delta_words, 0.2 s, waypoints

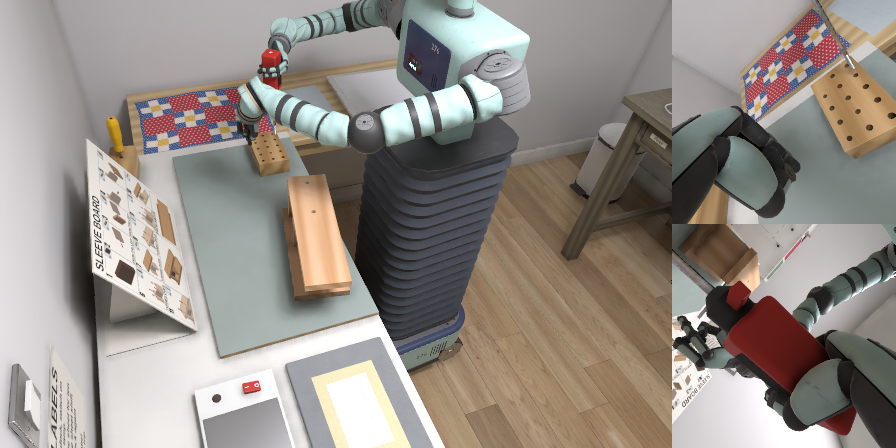R -166 709 1288, -67 5 -74, 73 -6 -68, 6, tips 16 33 100, 18 54 102, 4 49 101. L -192 845 1153, 6 99 -8, 58 -10 -81, 0, tips 18 -37 68, 14 -40 105, 5 -37 62. Base. Camera 1867, 3 70 71, 100 -5 0

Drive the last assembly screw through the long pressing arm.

R up 7 tipaway 0 close 6t503527484i499482494m500499500 L right 0t500500500i500500501m500500500 B500500500
